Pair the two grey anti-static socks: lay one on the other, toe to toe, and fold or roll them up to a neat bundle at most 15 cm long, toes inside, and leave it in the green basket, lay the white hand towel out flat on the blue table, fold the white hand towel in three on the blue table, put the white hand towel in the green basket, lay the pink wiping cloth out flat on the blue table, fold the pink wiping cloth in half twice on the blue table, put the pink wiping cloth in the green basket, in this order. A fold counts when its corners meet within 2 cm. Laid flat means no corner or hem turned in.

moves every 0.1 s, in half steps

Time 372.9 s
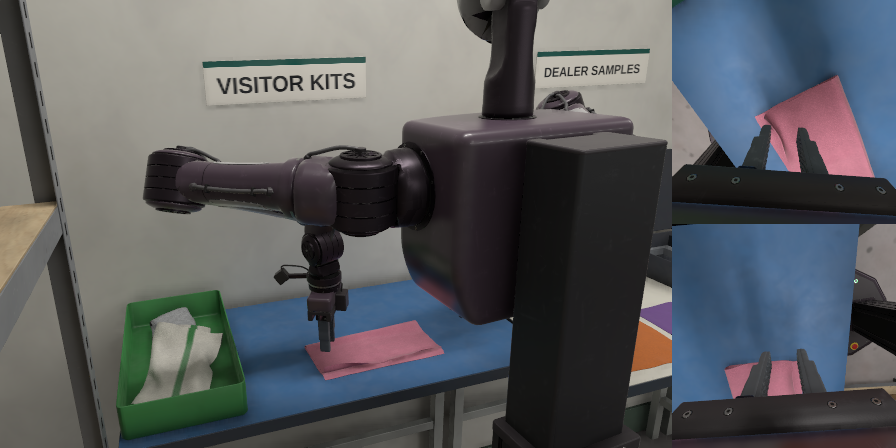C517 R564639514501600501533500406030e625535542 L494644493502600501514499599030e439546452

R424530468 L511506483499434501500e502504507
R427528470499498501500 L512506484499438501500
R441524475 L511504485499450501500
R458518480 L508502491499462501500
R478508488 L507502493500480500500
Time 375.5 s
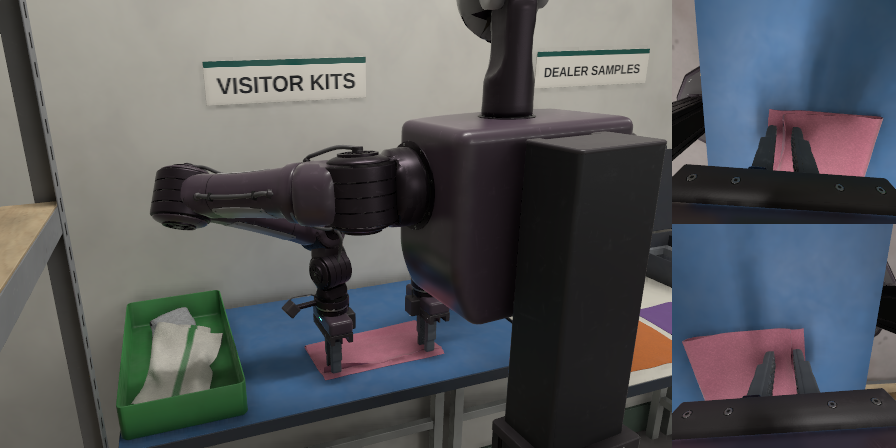C517 R547655508500600500534500406021e600548543 L497655489501600500466500594017e440553455

R501514499501500501493 L503512500501500501494
R501506501 L503506500
R502500504500500500490 L503502500500500500491
R499500507
R499500507 L501498501500500500497
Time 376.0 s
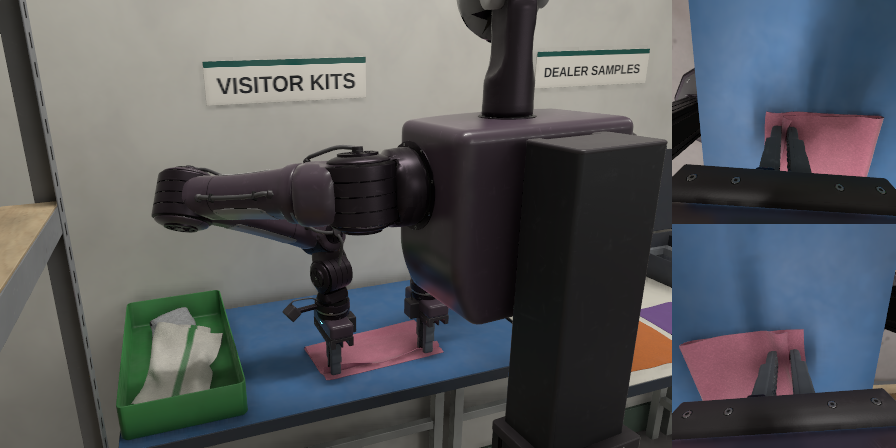C517 R547657509500600500534500406012e600549543 L497657489500600500466500594002e440554455

R500500506500500500493
R500500506 L500498500500500500505
R502502504
R501502501500500500497
L503500500
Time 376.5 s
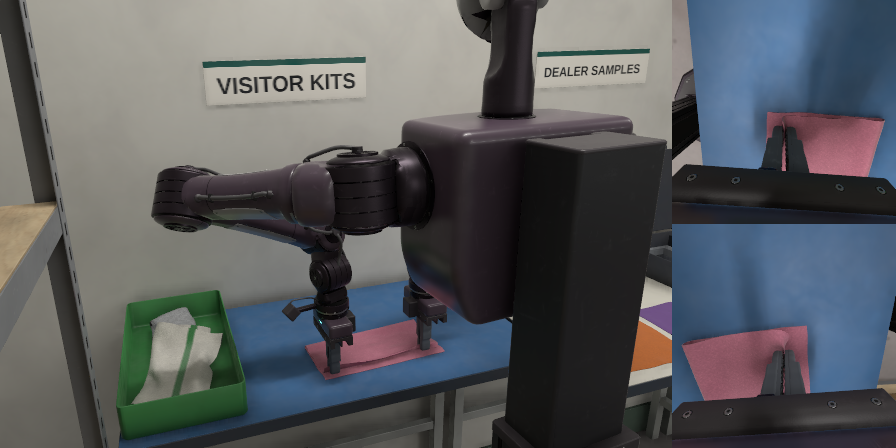C517 R546657510500600500534500406002e600549543 L497657490500600500466500594004e440554455

L503500500500500500495
hold
L501498499
hold
hold
hold
hold
R503500500
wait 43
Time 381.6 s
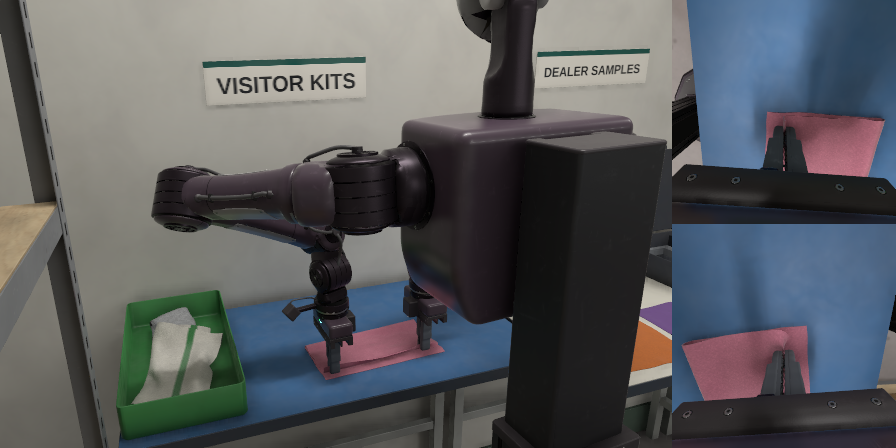C517 R547657510500600500534500406002e600549543 L497657490500600500466500594002e440554455

R501496499 L501496499
R501492499 L501490499
R501486499 L503486500
R503484497 L503484500
R503488497 L501488499
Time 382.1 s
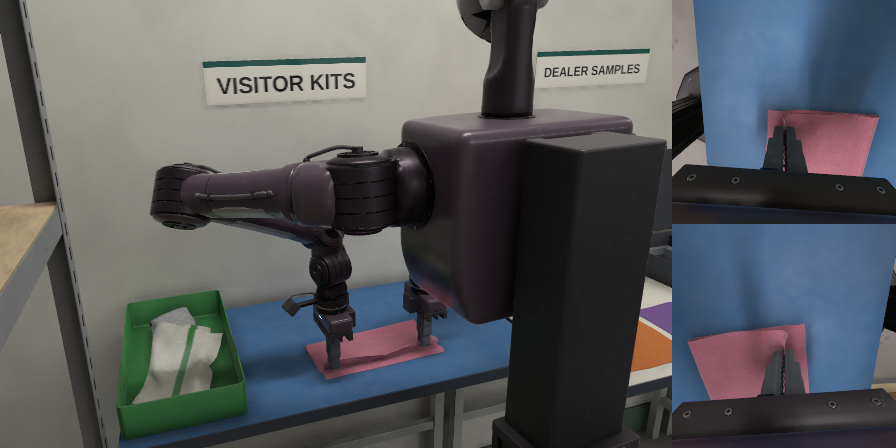C517 R547654510500600500534500406002e601547543 L497654490501600500466500594002e440553455

hold
hold
hold
R496482507 L498480509
R491460516e503468500 L491460519e499474501
R487442526 L484442532e502464504
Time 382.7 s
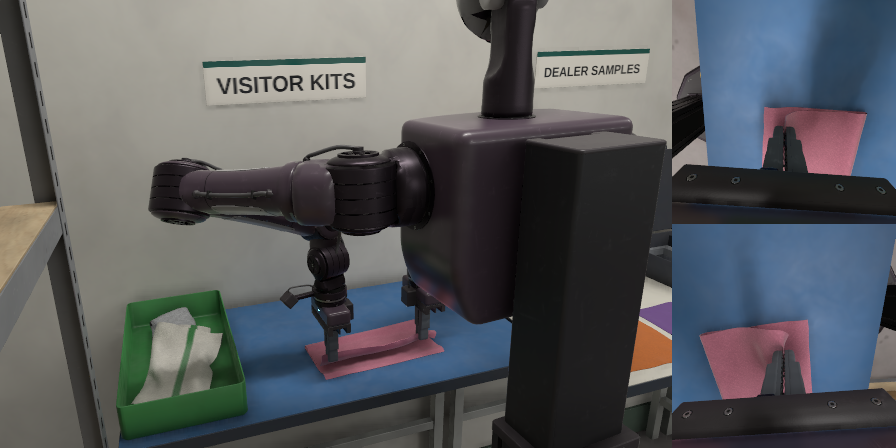C517 R545650512500600500534500406002e601544543 L495649492501600500466500594002e440550454

R484430535 L482432540
R485428540 L482428549e506454511
R485432543 L482432552e512442519
R486440544 L484440550e513438518
R488450543 L486450544e515452516
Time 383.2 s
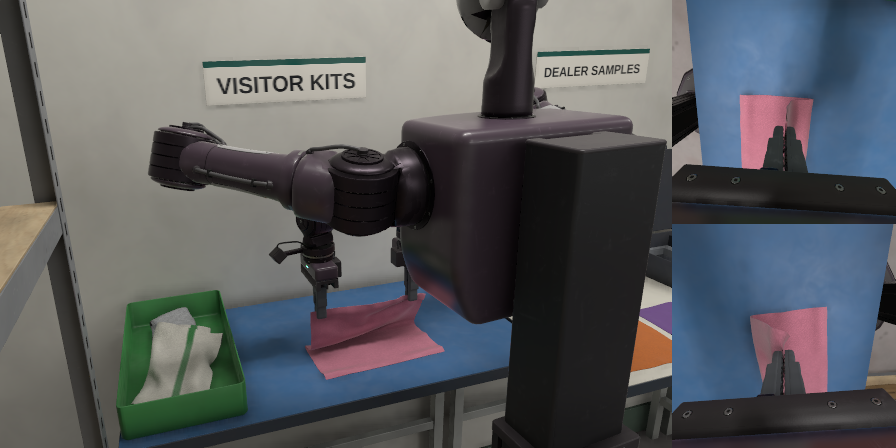C517 R540631523500600500534500406002e605532542 L490631505501600500466500594002e441536457

R489462536 L489462536e513462515
R491472524 L491472524e512466511
R496486510 L496486513
R500496503
L501498499
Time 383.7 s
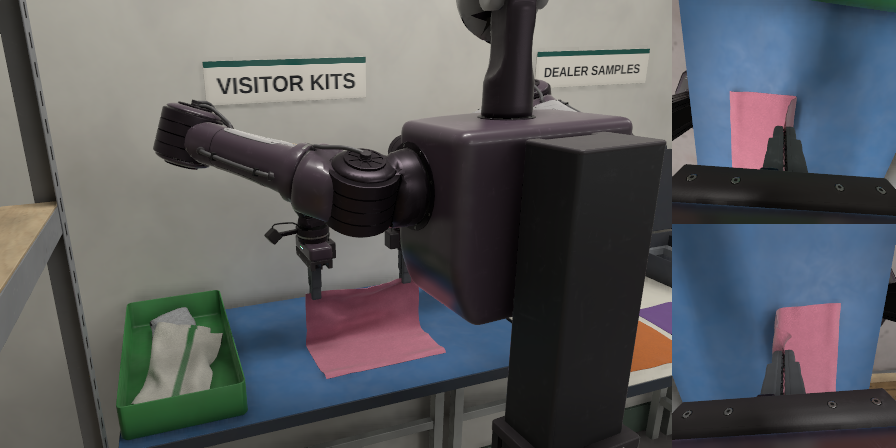C517 R538625530500600500534500406002e606529541 L488625511501600500466500594002e444529459

hold
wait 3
R503498497
hold
hold
hold
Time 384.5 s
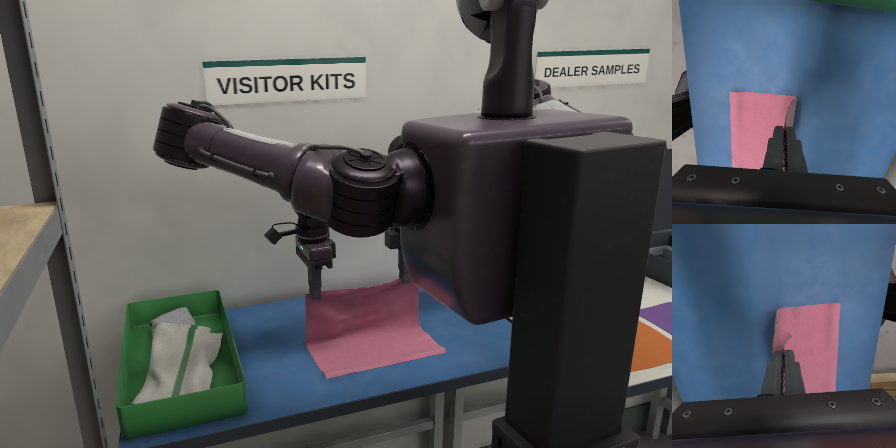C517 R538625529500600500534500406002e606529541 L488625511500600500466500594002e444529458

R507504493501500501500 L507500493501500501500
R512510484504500501500 L514506485504500501500
R519526471509500502500 L519522471507500504500
R521544457510500504500 L521540457510500504500
R521556448512500505500 L523554448513500504500
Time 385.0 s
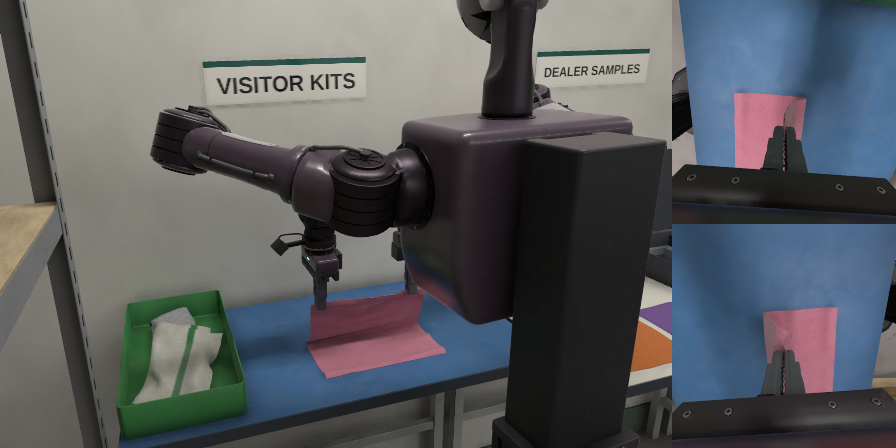C517 R542631524498600505534506406002e606532542 L491630505498600505466495594002e442532457

R521562445512500505500 L521562445513500504500e491532492
R519560447512500505500e467534500 L519562447512500505500e496532502
R519556453510500504500 L521558451510500504500
R517550461507500501500 L518552457509500502500e493550493
R514546464504500501500 L514548464e494554489
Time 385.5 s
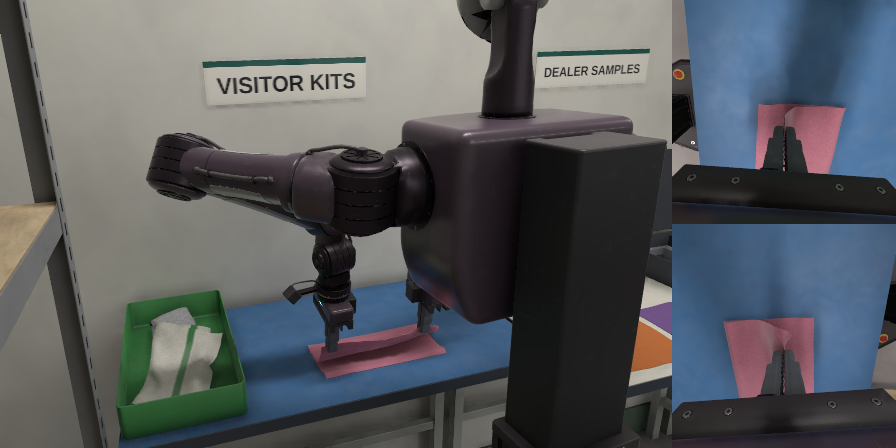C517 R546648510495599515533516407002e597542542 L496647492495599515467484593002e440543455

R510538471 L510540471503500500500
R509532478501500501500 L509532478e497530492
R508524486 L509522484501500501500e498530493
R507516490500500500511 L507516490501500501511e497526492
R505508494 L503508494
